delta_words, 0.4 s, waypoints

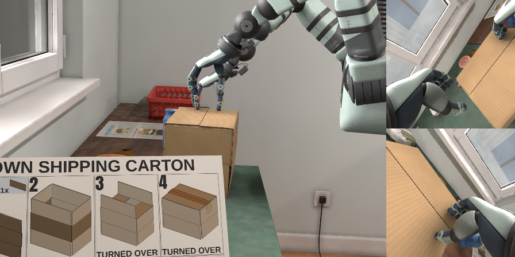R 58 307 1704, 0 100 0, -100 0 4, 50, tips 12 8 105, 17 71 106, 3 71 105, -10 71 102. L 47 226 1489, 0 100 0, 97 0 -23, 50, tips 13 -8 104, 17 -71 105, 3 -71 105, -10 -71 102. Base. Camera 1274, 1 22 98, 100 -4 0

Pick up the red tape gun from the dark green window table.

R right 9 down 5 near 1 ccw 1 tipright 1 close 18t501515498i500491499m500495499r500500500 L right 0 open 1t500500500i500500500m500500500r500499500 B505503495
